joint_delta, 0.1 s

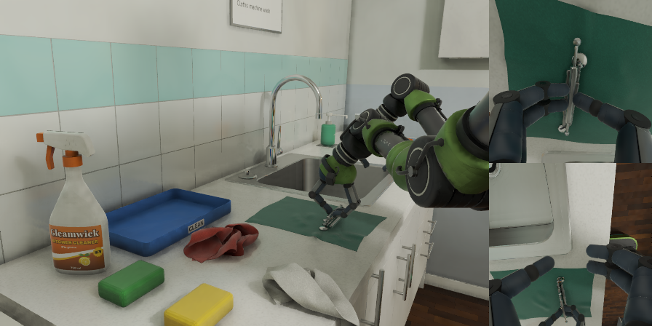R joints 44 14 113 27 -95 145, 456 -516 102, -1 0 -100, -100 -2 1, 39, tips 0 -29 130, 12 27 131, -12 27 131. L joints -57 39 59 -37 -76 -118, 494 -286 27, 4 0 -100, 100 4 4, 4, tips 0 11 128, 12 -10 130, -12 -10 131. Torso joints 680. Base. Camera 184 599 381, 53 -81 -24, -84 -55 1

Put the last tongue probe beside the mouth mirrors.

R500500500500500500501t500500500i500500500m500500500 L489537426496536523496t500497498i500502499m500503499 B500500500
